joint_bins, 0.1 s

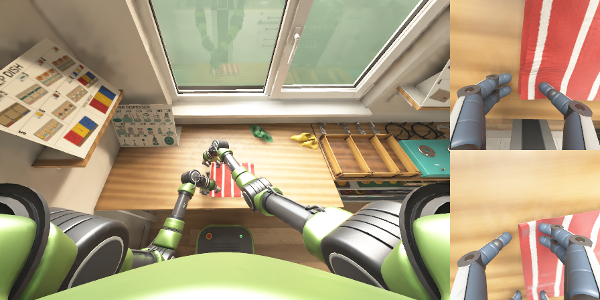R joints -28 26 50 -144 63 -74, 546 82 799, 0 -7 -100, -1 -100 7, 44, tips 0 -31 145, 12 30 147, -12 30 147. L joints -11 -12 97 -138 79 -85, 368 86 798, 0 -4 -100, -1 -100 4, 45, tips 0 32 146, 12 -30 146, -12 -30 146. Torso joints 718. Base. Head 0 58. Camera 100 1 1709, 53 0 -85, 0 -100 0

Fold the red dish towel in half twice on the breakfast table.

127 129 126 125 127 130 87 128 130 128 128 126 128 128 127 128 129 128 127 130 128 126 86 128 126 128 128 129 128 128 130 128 128 128 128 128 128 128
